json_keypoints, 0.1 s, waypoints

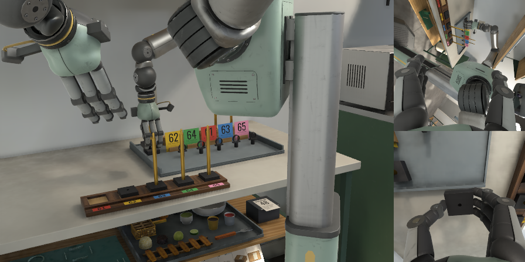R 460 -313 108, 0 -1 -100, -70 72 0, 46, tips 0 -31 144, 23 32 146, 0 32 146, -23 32 146. L 206 366 450, 11 -87 -47, 24 -44 87, 126, tips 0 76 145, 23 -74 147, 0 -74 147, -23 -74 147. Base. Camera -145 944 527, 31 -91 -27, -95 -31 -3
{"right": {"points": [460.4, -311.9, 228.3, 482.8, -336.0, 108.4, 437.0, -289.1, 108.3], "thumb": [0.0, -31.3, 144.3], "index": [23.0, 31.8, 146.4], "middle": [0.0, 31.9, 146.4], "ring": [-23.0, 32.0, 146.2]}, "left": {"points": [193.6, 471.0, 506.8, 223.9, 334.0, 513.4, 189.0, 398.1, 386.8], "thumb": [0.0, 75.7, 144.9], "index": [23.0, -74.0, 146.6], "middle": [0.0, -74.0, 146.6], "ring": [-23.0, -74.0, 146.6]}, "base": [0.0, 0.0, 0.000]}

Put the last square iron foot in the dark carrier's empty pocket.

{"right": {"points": [469.6, -279.8, 226.2, 489.0, -296.4, 106.2, 450.6, -262.7, 106.2], "thumb": [0.0, 1.4, 131.4], "index": [23.0, 11.9, 141.4], "middle": [0.0, 13.1, 142.1], "ring": [-23.0, 12.1, 141.2]}, "left": {"points": [193.0, 470.8, 508.0, 223.8, 333.9, 513.0, 188.7, 399.3, 387.1], "index": [23.0, -74.1, 146.5], "middle": [0.0, -74.1, 146.5], "ring": [-23.0, -74.1, 146.5]}, "base": [0.2, -0.2, 0.000]}
